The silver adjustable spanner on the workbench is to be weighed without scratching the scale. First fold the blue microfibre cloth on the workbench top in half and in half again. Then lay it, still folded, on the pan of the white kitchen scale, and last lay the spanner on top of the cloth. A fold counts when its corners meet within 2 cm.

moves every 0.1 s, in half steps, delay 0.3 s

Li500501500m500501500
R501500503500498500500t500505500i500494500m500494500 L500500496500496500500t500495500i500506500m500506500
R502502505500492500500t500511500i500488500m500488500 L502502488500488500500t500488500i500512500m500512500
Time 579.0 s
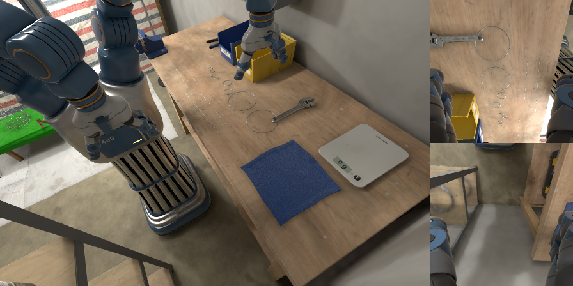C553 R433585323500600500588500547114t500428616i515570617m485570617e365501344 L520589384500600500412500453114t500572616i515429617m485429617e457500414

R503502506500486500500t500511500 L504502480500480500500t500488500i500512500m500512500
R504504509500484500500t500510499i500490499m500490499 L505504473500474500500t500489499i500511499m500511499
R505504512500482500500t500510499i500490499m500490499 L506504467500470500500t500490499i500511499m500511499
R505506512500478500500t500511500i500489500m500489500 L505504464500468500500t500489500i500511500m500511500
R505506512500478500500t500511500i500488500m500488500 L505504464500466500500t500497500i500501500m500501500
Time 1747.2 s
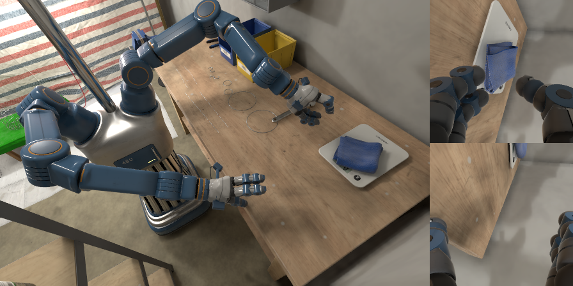C553 R504638306595532496532405499114t500429616i515571617m485570617e380595318 L567629367576554463548416477030t500527616i515474618m485474617e484580450

Li500488502m500493500
Li500488501m500492500
Li500488501
Li500488500
Li500488499
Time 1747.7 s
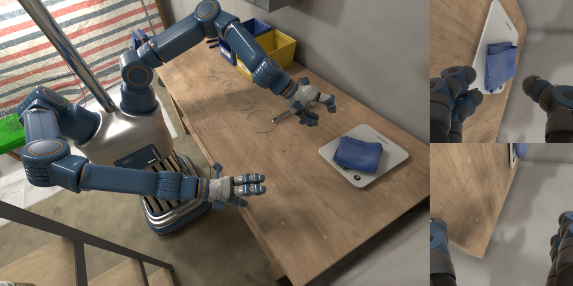C553 R504638306595532496532405499114t500429616i515571617m485570617e380595318 L567629367576554463549416477049t500534616i515461620m485465617e484580450

Li500488499
Li500488498
Li500488497
Li500488497
Li500488496
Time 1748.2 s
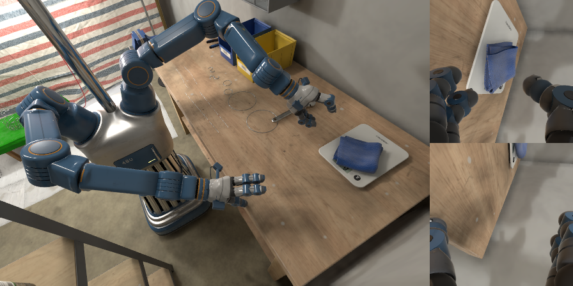C553 R504638306595532496532405499114t500429616i515571617m485570617e380595318 L567629367576554463549416477059t500535616i515445620m485461617e484580450

Li500489496e494472486
L498500499i500491496e490450472
L498498499502500501500i500493497e486444466
Li500495498e486448466
L501498503500500500500i500496499e486454466
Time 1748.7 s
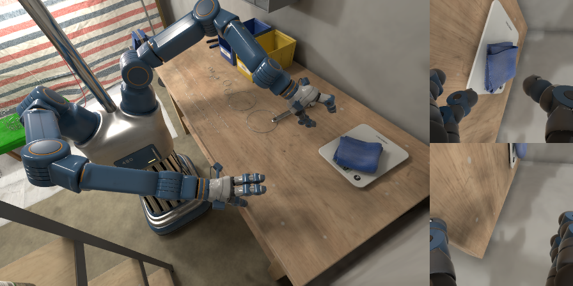C553 R504638306595532496532405499114t500429616i515571617m485570617e380595318 L567629367576554463548416477067t500535616i515429615m485461617e483575447

Li500497499e485458465
Li500497499e485462465
Li500497499e486468466
Li500497499e488472467
L500500500504502500500
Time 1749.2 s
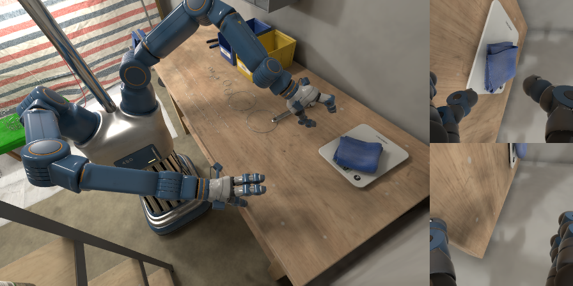C553 R504638306595532496532405499114t500429616i515571617m485570617e380595318 L567629367576554463549416477070t500535616i515423613m485461617e479563437

L502500496510508498500
L504504493515514497500
L505506491522518498500
L506506489524522497500
L507504488525524495500
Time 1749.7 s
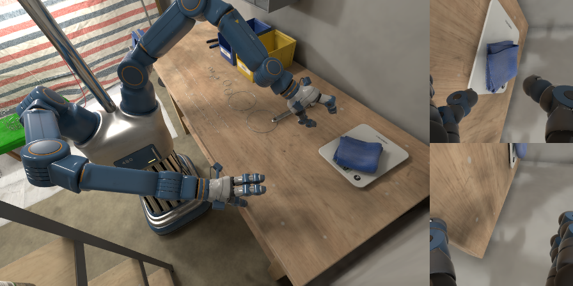C553 R504638306595532496532405499114t500429616i515571617m485570617e380595318 L568629366574555462546417468071t500535616i515420612m485461617e478559431

L506508489527522496500
L507508488527522496500
L507504488528524494500
L507504490528524494500
L509504491527522496500
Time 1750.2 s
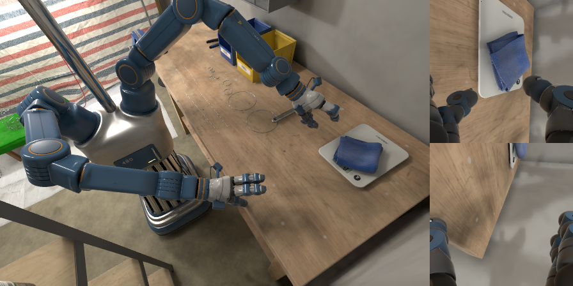C553 R504638306595532496532405499114t500429616i515571617m485570617e380595318 L570631363568562461534427441071t500535616i515420612m485461617e475556415

L509506491527522496500
L507506490528522494500
L506506492528522494500
L507506490527522496500
L508506489525522495500
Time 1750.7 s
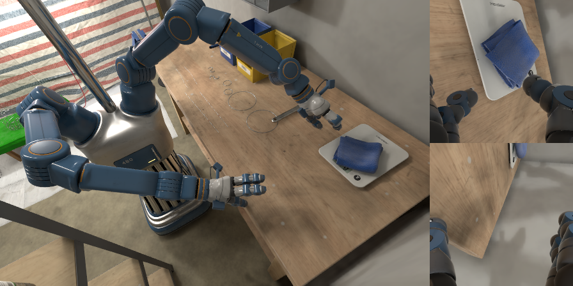C553 R504638306595532496532405499114t500429616i515571617m485570617e380595318 L572633359563569464514444418071t500535616i515420612m485461617e472559398

L507508488525524495500
L506508489527524496500
L508506489527524496500
L507506488525522495500
L507506488526522493500
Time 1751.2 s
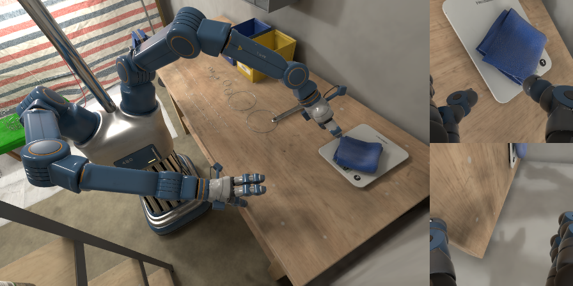C553 R504638306595532496532405499114t500429616i515571617m485570617e380595318 L574635356558575469493466406071t500535616i515420612m485461617e473565391

L507506488528524494500
L508506489527524496500
L508506489525522495500e504538475
L508506489525522495500
L505506487527524496500
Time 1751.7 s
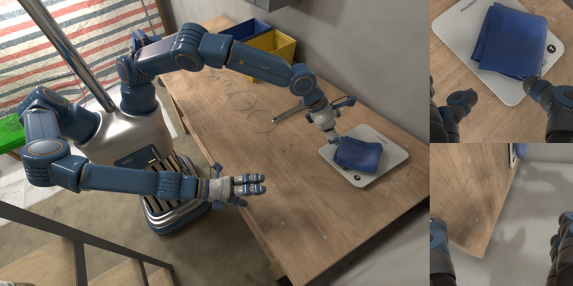C553 R504638306595532496532405499114t500429616i515571617m485570617e380595318 L576636352555580476470492405071t500535616i515420612m485461617e474573386

L506508492525520495500
L506512492520518497500e505538491
L504518493513512498500
L500524496505506498500
L500518500
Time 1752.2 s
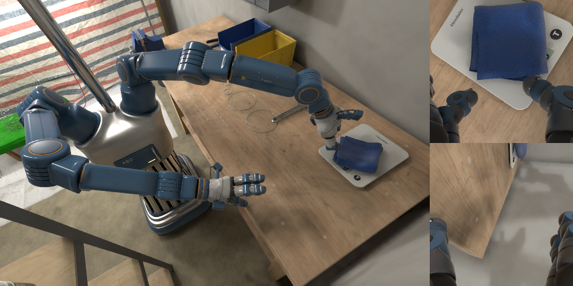C553 R504638306595532496532405499114t500429616i515571617m485570617e380595318 L578639350554583484452514414071t500535616i515420612m485461617e476583382

hold
hold
hold
L499506502
L501514503
L502518501
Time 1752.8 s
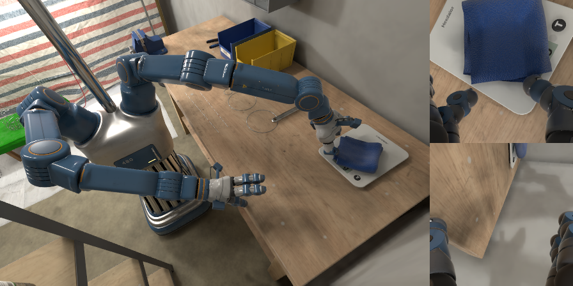C553 R504638306595532496532405499114t500429616i515571617m485570617e380595318 L578643349554583484450517415071t500535616i515420612m485461617e476586381

L500516500503500499500
L499516502
L499514502500502500500
L502508501500506500500
L503502499500508500500
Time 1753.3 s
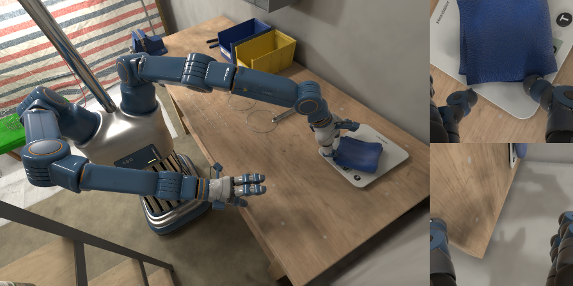C553 R504638306595532496532405499114t500429616i515571617m485570617e380595318 L578647349555583485450518415071t500535616i515420612m485461617e476588380

L503502499500508500500
L502502501500508500500
L500502500500506500500
hold
hold
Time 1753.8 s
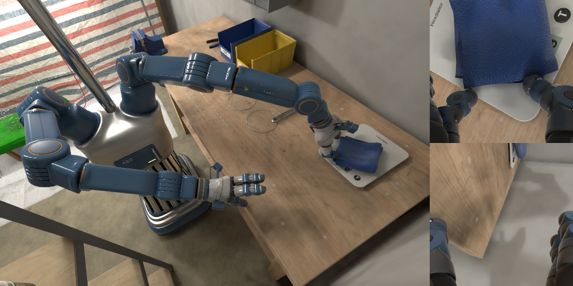C553 R504638306595532496532405499114t500429616i515571617m485570617e380595318 L579648349553582481444518419071t500534615i515420612m485461617e477589382

hold
hold
hold
hold
hold
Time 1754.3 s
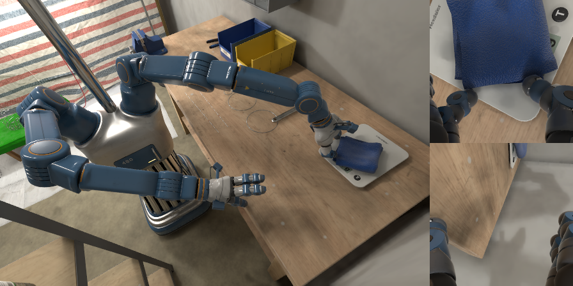C553 R504638306595532496532405499114t500429616i515571617m485570617e380595318 L579648349553582481443518419071t500534615i515420612m485461617e477588382

L500502500500502500500
hold
L500502500500502500500
L500504500500504500500
L499504502497504501500
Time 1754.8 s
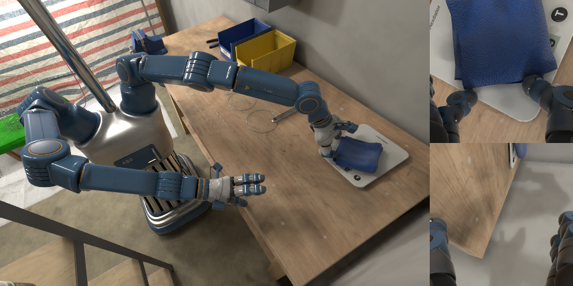C553 R504638306595532496532405499114t500429616i515571617m485570617e380595318 L579648349553582480443517420071t500534615i515420612m485461617e478588383

hold
L500502500500502500500t500501501
L500502500500504500500t500502502
hold
L500504500498502499500t500504502
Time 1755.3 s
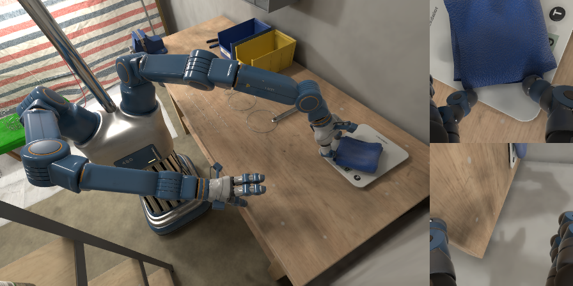C553 R504638306595532496532405499114t500429616i515571617m485570617e380595318 L579648349553582477441516421070t500534615i515420612m485461617e478588383

L500504500498504499500t500504501
L500506500
L500506500499502502500t500505499
L498506499499502502500
L498506499500502500500t500504498
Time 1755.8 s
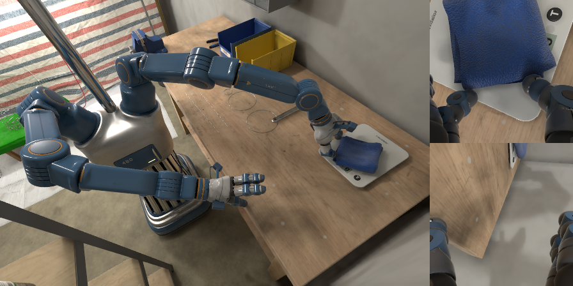C553 R504638306595532496532405499114t500429616i515571617m485570617e380595318 L579648349552581475438515423071t500535617i515420612m485461617e478587385

L498504499t500502499
hold
Lt500499501
Lt500498503m500495500
Lt500495503
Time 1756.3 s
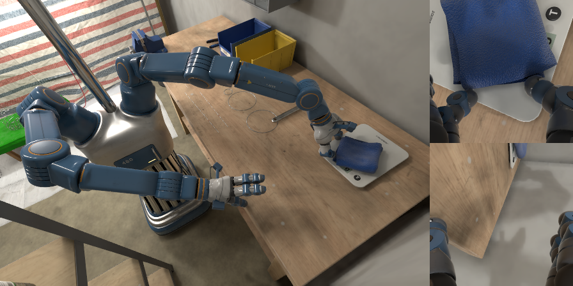C553 R504638306595532496532405499114t500429616i515571617m485570617e380595318 L579648349552581473438515423073t500536614i515420612m485461617e479587385

Lt500494502
Lt500496502
Lt500498500
Lt500502499
Lt500506498
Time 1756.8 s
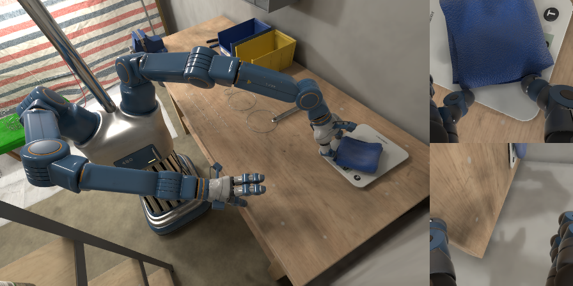C553 R504638306595532496532405499114t500429616i515571617m485570617e380595318 L579648349551581473437514423070t500532617i515420612m485457617e479587385

Lt500506497
Lt500505497
Lt500506498
hold
Lt500504502
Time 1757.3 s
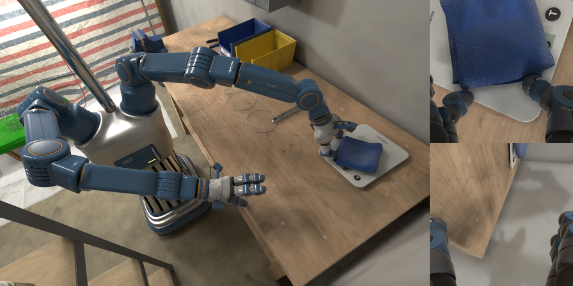C553 R504638306595532496532405499114t500429616i515571617m485570617e380595318 L579648349552581473437514423074t500535615i515420612m485456617e479587385

Lt500499503
Lt500495503
L500502500502496501500
L499502502502490501500t500494502
L499504502503488499500t500495502
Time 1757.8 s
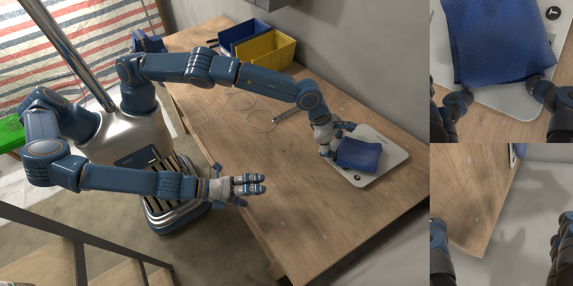C553 R504638306595532496532405499114t500429616i515571617m485570617e380595318 L579648349552581473437514423075t500536615i515420612m485456617e479587385

L500502504504488500500
L499500506504490500500t500500501
L498496508504490500500t500504498
L494488508t500506498
L493482505t500506497
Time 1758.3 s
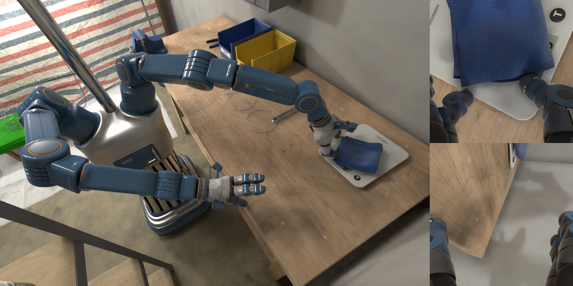C553 R504638306595532496532405499114t500429616i515571617m485570617e380595318 L578648349553582480444516418070t500531618i515420612m485456617e477587382

Lt500503499
Lt500500499
Lt500499500
L499496502
L495486504t500499501
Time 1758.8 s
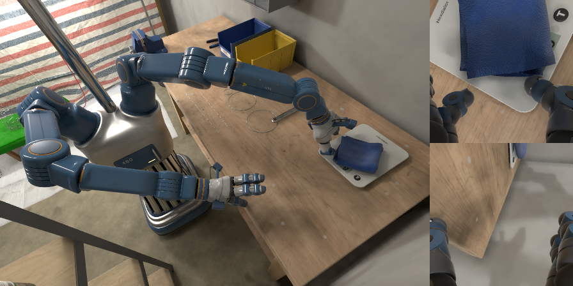C553 R504638306595532496532405499114t500429616i515571617m485570617e380595318 L577646350554583482447517417075t500536615i515420612m485456617e476584381

L494478508
L491472509
L491470509
L491472509
L492480507
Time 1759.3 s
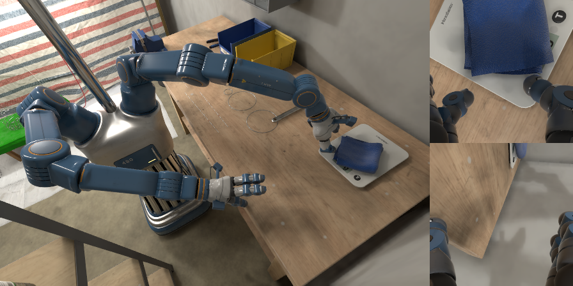C553 R504638306595532496532405499114t500429616i515571617m485570617e380595318 L576642351554582482447517417074t500535616i515420612m485456617e474580381

L495488504500498500500
hold
hold
Lt500497500i500501501m500496500
Lt500494502i500508504m500489500
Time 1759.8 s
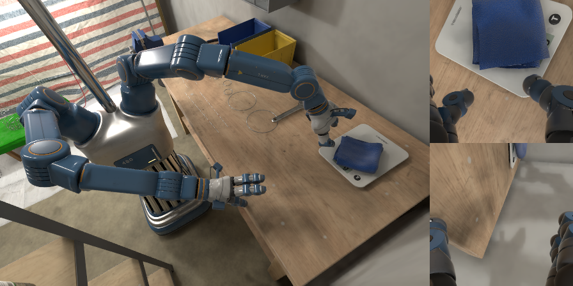C553 R504638306595532496532405499114t500429616i515571617m485570617e380595318 L575637353554582483447517417074t500535616i515420612m485456617e472575381

Li500511506m500494501
Lt500494502i500511506m500495501
Lt500493501i500512505m500497501
Lt500492500i500512505m500497501
Lt500490499i500512504m500496501
Lt500489497i500512503m500496500
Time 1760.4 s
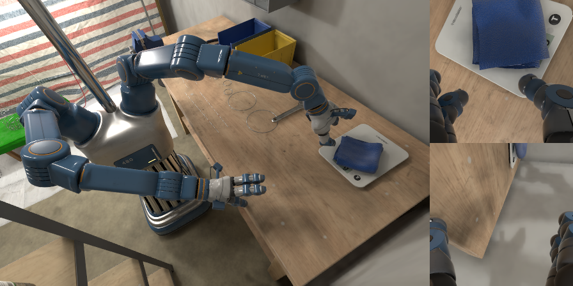C553 R504638306595532496532405499114t500429616i515571617m485570617e380595318 L575637353554582483447517417067t500529618i515429617m485449618e472576381

Li500512502m500496500
Lt500495498i500511502m500496500
Li500509501
Li500508500m500497500
Lm500497500
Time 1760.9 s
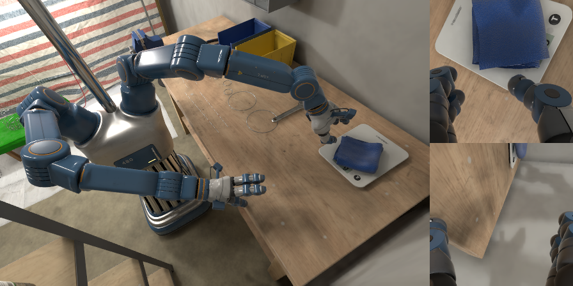C553 R504638306595532496532405499114t500429616i515571617m485570617e380595318 L575637353554582483447517417049t500517616i515446622m485444619e472576381

Li500504499m500497500
Li500504499m500497500
Li500504499m500497500
Li500504499m500497500
Li500504499m500497500
Li500504499m500497500
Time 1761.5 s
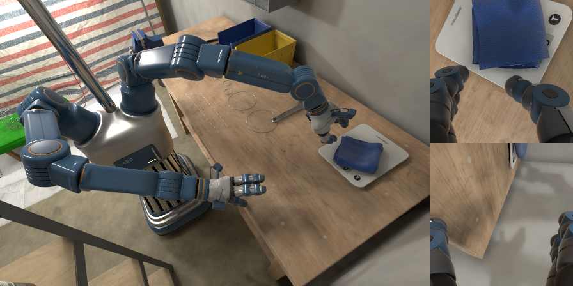C553 R504638306595532496532405499114t500429616i515571617m485570617e380595318 L575637353554582483447517417045t500515616i515458621m485436619e472576381

Li500504499m500496499
Li500504499m500496499
Li500503498m500496498
L501500503i500503498
L505502507503502495500i500503498
L513504514507502490500i500503498m500498500
L518506521512502486500m500499500
L524510526515502481500
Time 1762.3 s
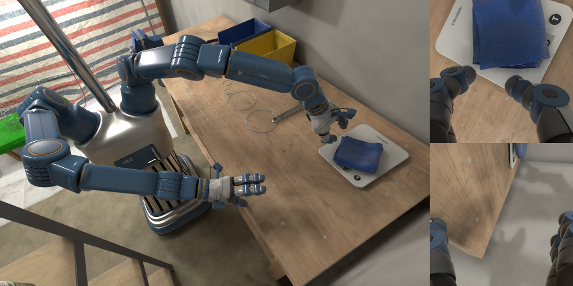C553 R504638306595532496532405499114t500429616i515571617m485570617e380595318 L575638353555582483447518417045t500515616i515465619m485431617e472576381

L526512527516502479500
L524514526514502478500e495518484
L519520524512502481500
L514524516508500489500
L508526511504500493500
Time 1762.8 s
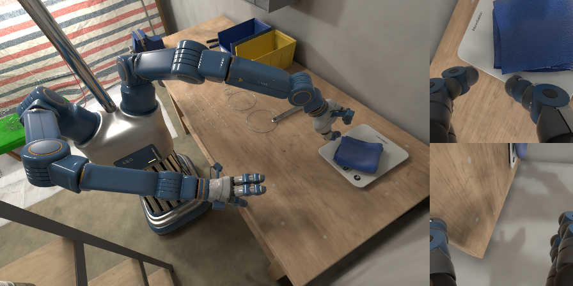C553 R504638306595532496532405499114t500429616i515571617m485570617e380595318 L582641360568573491450537422044t500515616i515467617m485430617e472579378

L503524504
L499520502
L498518499
hold
L500502500
